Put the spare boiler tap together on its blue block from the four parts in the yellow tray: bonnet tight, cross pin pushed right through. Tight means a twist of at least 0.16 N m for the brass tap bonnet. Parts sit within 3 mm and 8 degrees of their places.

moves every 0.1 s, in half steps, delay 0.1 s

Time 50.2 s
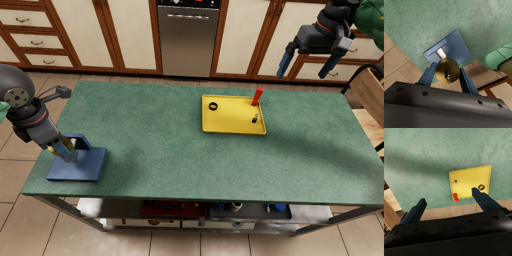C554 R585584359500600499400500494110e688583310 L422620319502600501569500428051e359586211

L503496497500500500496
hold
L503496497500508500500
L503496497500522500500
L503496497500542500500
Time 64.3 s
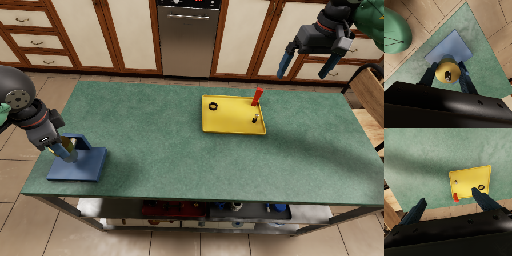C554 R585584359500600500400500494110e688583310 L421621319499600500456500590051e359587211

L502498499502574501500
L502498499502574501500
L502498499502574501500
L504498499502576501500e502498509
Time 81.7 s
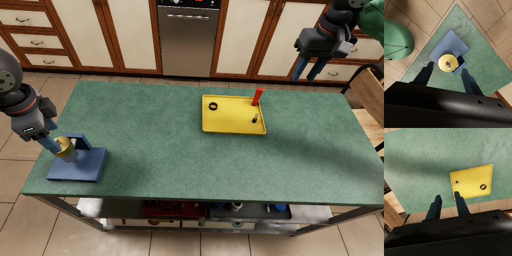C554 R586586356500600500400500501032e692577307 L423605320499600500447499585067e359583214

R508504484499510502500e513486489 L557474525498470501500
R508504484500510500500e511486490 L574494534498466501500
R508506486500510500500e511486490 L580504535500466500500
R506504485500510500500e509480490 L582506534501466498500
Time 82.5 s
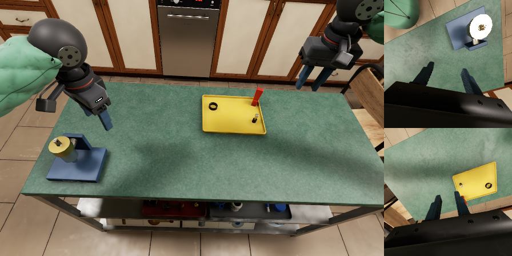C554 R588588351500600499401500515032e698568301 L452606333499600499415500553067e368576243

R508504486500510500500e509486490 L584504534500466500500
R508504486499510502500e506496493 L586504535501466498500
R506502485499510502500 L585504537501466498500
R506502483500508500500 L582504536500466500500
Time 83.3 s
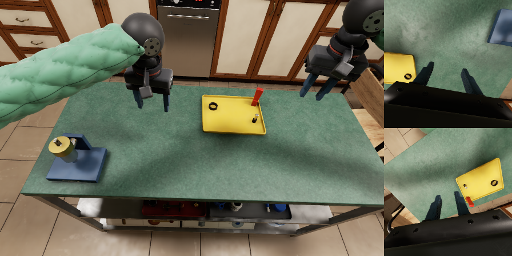C554 R591591346500600500404500527032e702566297 L486609349500600499400500507067e387572274

L580506533500466500500e560492570
L582504536500466500500e568488572
L582504536502468501500e567492567
L581506538502466499500e570496566
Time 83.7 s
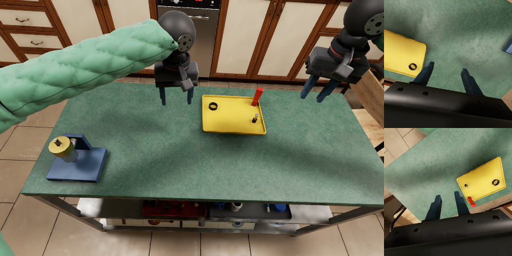C554 R591591345500600499404500528032e703566296 L503611356500600498401500483067e399569287

L580506535501466498500e571498562
L579504537501466498500e573498560
L579504537500468500500e576500559
L582504536502466501500e580498558
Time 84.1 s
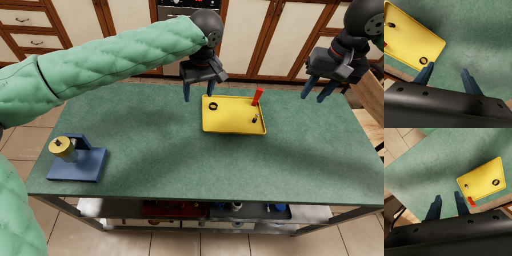C554 R591591345500600499404500528032e703566296 L520612365501600498408500460067e413567298

L582506536502466501500e581500554
L582506536502466499500e580500550
L579506537501466498500
L581504538501466498500
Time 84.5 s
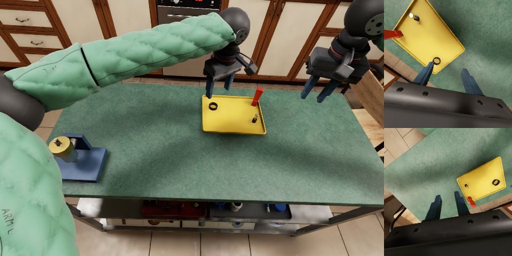C554 R591591345500600499404500528032e703566296 L537614372501600499421500438067e429566308

L580504535500466500500
L580504535502466501500
L578506535502466501500e591506538
L580506535502466499500e592504534
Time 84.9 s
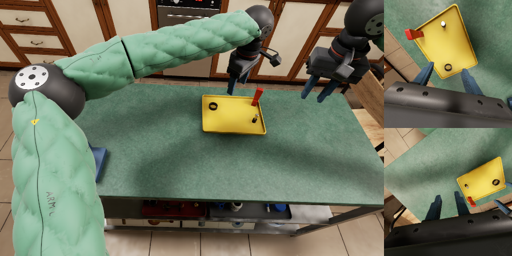C554 R591591345500600499404500528032e703566296 L554616380501600499438499421067e446566315

L582506536502466499500e597508534
L580512535501468498500e597514532
L572518533501472498500e592518528
L561528528502478501500
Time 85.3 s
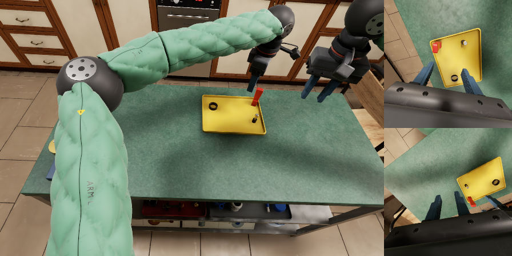C554 R591591345500600499404500528032e703566296 L572619389502600499460500408067e463566321

L550532523502482501500
L533526515
L518516509501494498500
hold
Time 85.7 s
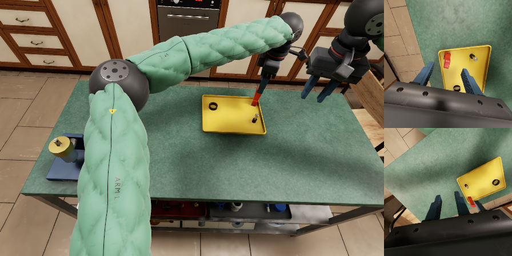C554 R591591345500600499404500528032e702566297 L579625392501600499466500406067e472569323

L500500500
hold
hold
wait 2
R497494495 L497496497
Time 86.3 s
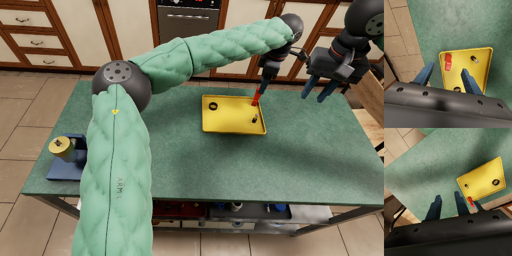C554 R591591345500600499404500528032e703566296 L579625392502600499466500406067e472570323

L495496497
R497494495
R497496497
hold
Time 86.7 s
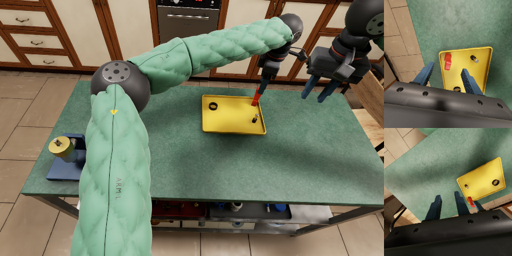C554 R591591345500600499404500528032e702566296 L579625392502600499466500406067e472570323

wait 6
L497502497502500501464
L497508497
L499518498
L499528498
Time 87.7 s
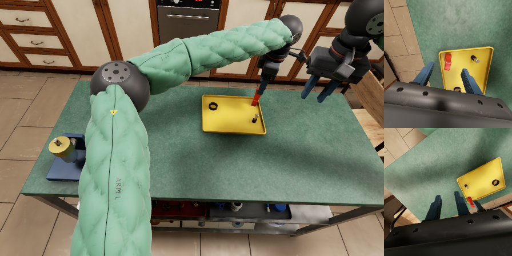C554 R591591345500600499404500528032e702566297 L578626392501600500466500406067e471571323

L498536499e511528505
L498538499e513526505
L499536498e513526505
L499534498
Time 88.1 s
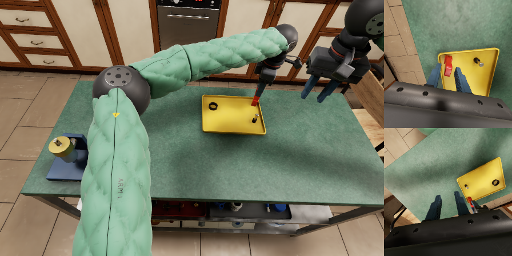C554 R591591345500600499404500528032e702566297 L578634392501600500466500406031e471574324

L499524498
L499514498
hold
hold
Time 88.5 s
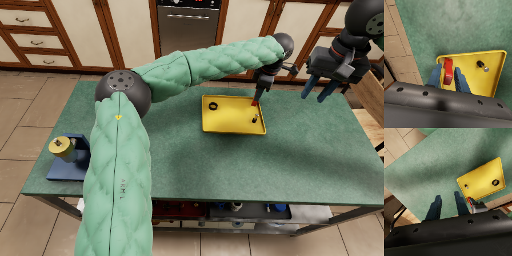C554 R591591345500600499404500528032e702566297 L578640392501600500466500406031e471576324

hold
hold
L499496498500500500469
hold
hold
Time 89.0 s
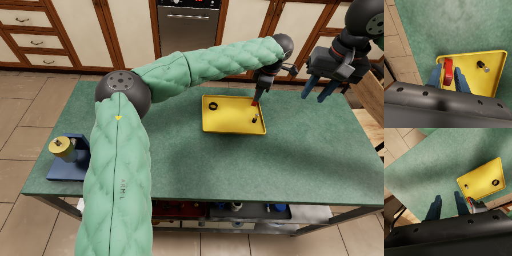C554 R591591345500600499404500528032e702566297 L578640392501600500466500406018e471576324

hold
L498498499
hold
hold
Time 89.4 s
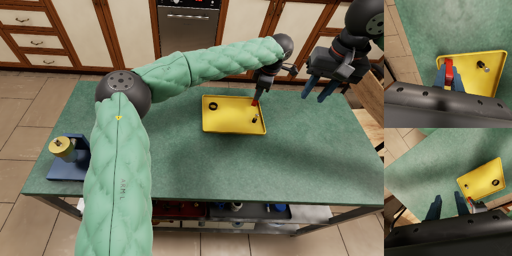C554 R591591345500600499404500528032e702566297 L578640392501600500466500406013e471576324

hold
L499488498
L499478498
L499456498
L497440495
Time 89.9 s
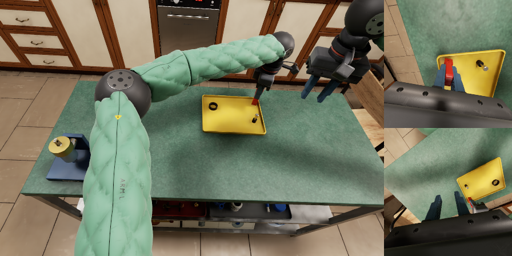C554 R591591345500600499404500528032e702566297 L578634392501600500466500406013e471575324

L492428492e507474498
L482432489e497472495
L465442483500498500500
L447460474498496499500
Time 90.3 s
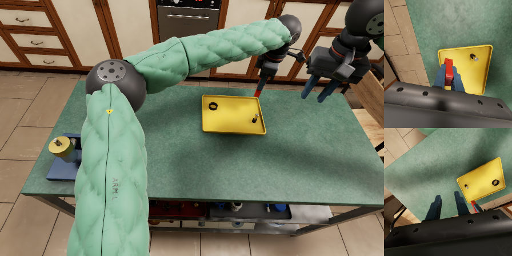C554 R591591345500600499404500528032e702566297 L574622390501600500467500406013e468567322

L431470470498494499500
L426478466
L423482463500496500500e431498480
L421484461500494500500e431498478
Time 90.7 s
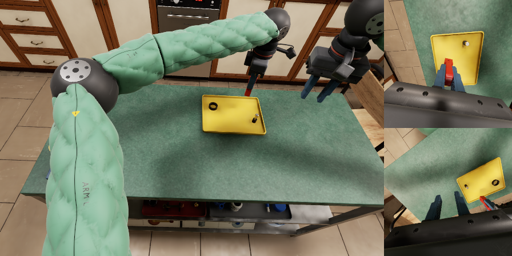C554 R591591345500600499404500528032e702566297 L561618384502600500470500405013e452565318

L423482461e436498477
L423482461500496500500e434502475
L423480463500496500500e435504473
L423482463498494499500e437502471
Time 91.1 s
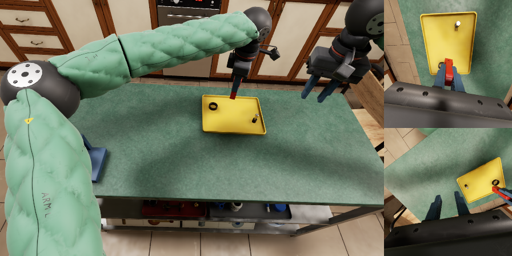C554 R591591345500600499404500528032e703566296 L545615377502600501473501404013e436564311

L423480463498494499500
L425480462
R498500499 L423480461500496500500
R495504503 L421480463500494500500
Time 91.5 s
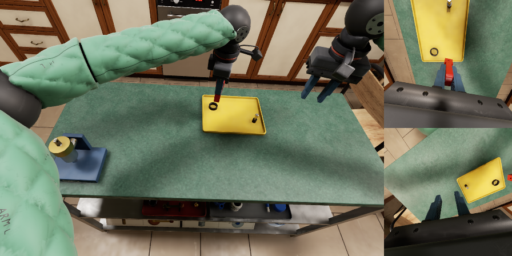C554 R591591345500600499404500528032e703566296 L530612369502600500476501403013e421563303

R492512508 L422480465e444500461
R489518512 L422482465498496501500
R486524515500498500500 L425482464498496501500
R485528517 L423482461500494500500
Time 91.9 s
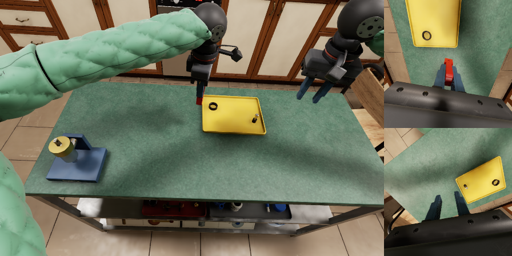C554 R589595347500600499404500528032e701568298 L514609362502600500480500402013e408562293

R485530519500498500500 L423480461500494500500
R485528519502498501500 L425480462500496500500e447502451
R486528521502498501500 L423480461500496500500
R489528520500498500500 L423482461500496500500
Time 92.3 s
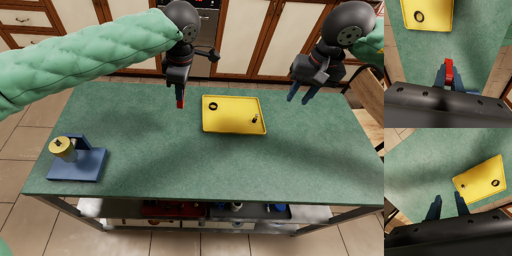C554 R586602353500600500404500526032e699571301 L496605354502600500484501401013e395562281

R487528519500498500500 L423482461498496501500
R487528519500498500500 L425482464498494501500
R487528519502498501500 L425480462500494500500
R489530518500498500500e481514516 L423482461500496500500e457510443
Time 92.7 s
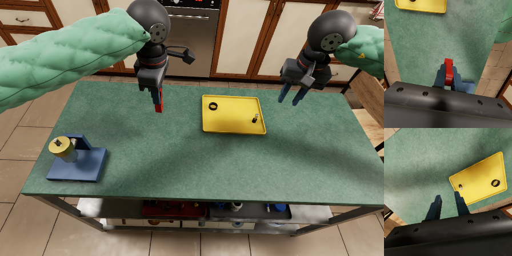C554 R583609357500600500403500525032e696574304 L481602346502600500487500401013e385565269

R487528517500496500500 L425480462500496500500e459506442
R489528520 L425480464500494500500
R487528519502498501500 L427480464
R487530519 L425480462499496502500
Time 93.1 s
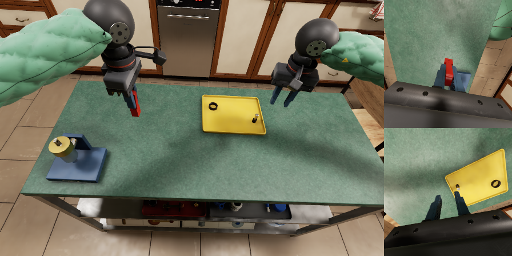C554 R580614361500600499403500523032e693576306 L467599340502600500490501401013e376566255

R487528519500498500500 L425480462499496502500
R491530520500498500500 L425480462499494502500
R489528520500498500500 L427482462e473512443
R489530520502498501500 L426480460500496500500e474510440
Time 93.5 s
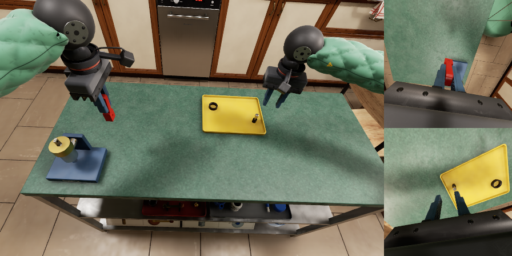C554 R578621365500600499402500522032e690579309 L451596333502600500493500400013e369570241

R489530518502496501500 L426482460500494500500
R492530514 L427486462
R493534511 L425494462499496502500
R496534507 L427498462500496500500
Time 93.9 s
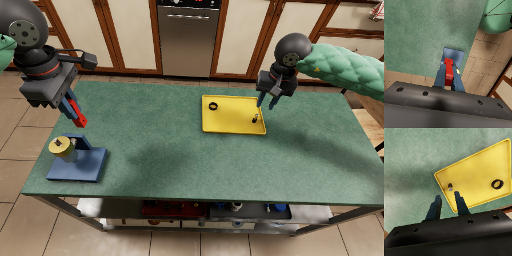C554 R575628368500600500402500520032e687582311 L435593325502600501496501400013e363574227

R497532503 L435502464
R498528501 L444502469500496500500
R498518501 L460502479
R499512502 L474500487
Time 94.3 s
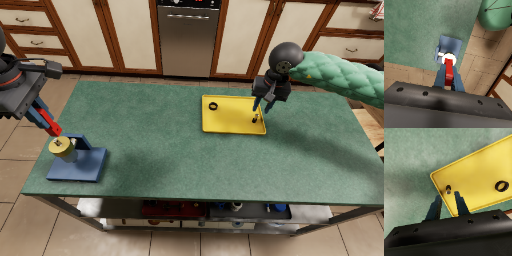C554 R574634369500600500402500520032e687586311 L423594319502600501499501400013e360578216

L489498493
L499496496499500502500
hold
hold
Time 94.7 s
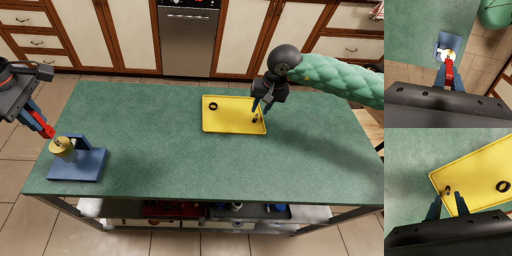C554 R574635370500600500402500520032e686586312 L422595318502600500499500400013e360579215

hold
hold
R504498499 L504496499
R507498498 L506494500
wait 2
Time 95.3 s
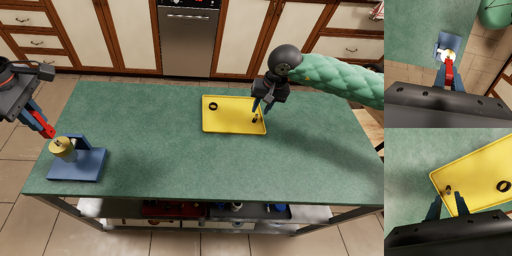C554 R575635370500600500402500520032e687586311 L422594319502600500499500400013e360578216

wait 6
R502498499500500500492 L502498499
R500500500 L502502499
R500504500 L501506496
R500510500e490502506 L501508496
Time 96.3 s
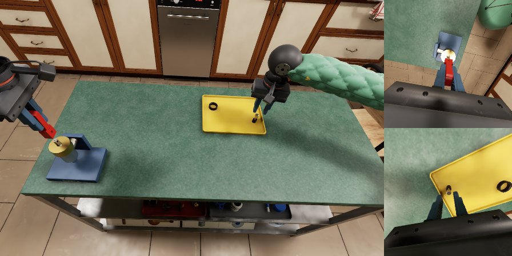C554 R575635370500600500402500520024e687586311 L422595319502600500499500400013e360579215

R502512499 L501510496e501500504
R501512498 L502510499500502500500e499496502
R501512498 L502510499
R501518498 L503516497
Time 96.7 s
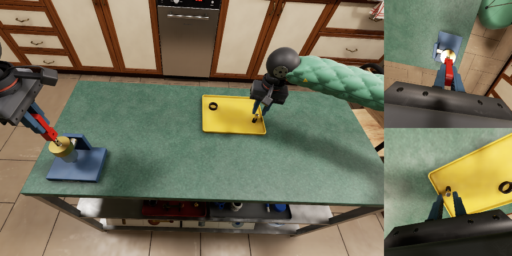C554 R574638370500600500402500520024e687586311 L422598319502600500498500400013e360579214

R502514501499500502500 L502514499
R501512498 L501510498
R502508499 L501506498
R501504498 L503502497
